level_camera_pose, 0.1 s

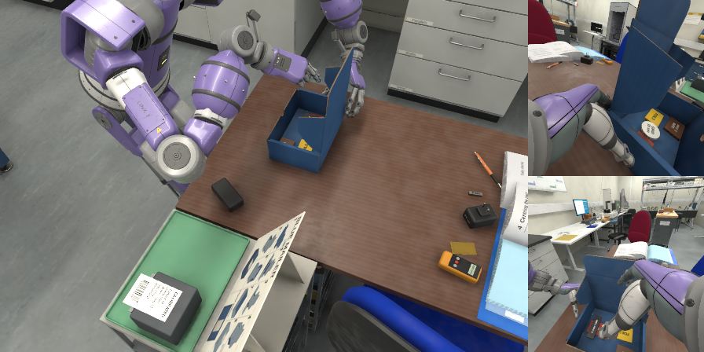R 58 753 887, 23 83 51, 91 0 -41, 61, tips 15 -5 124, 15 98 125, 6 43 74, -10 40 66. L 184 963 993, -58 70 -42, -59 0 81, 94, tips 15 8 124, 21 -101 126, 4 -101 126, -13 -102 122. Base. Camera 1771, -3 80 60, 100 4 0
R515688472523583551591500459061t500500500i500500500m500500500r500500500 L546741498442570458441500581094t500500500i500500500m500500500r500500500 B500500500

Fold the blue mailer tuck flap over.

Rt499499500i502501500m500501506r500500503 Li500501500
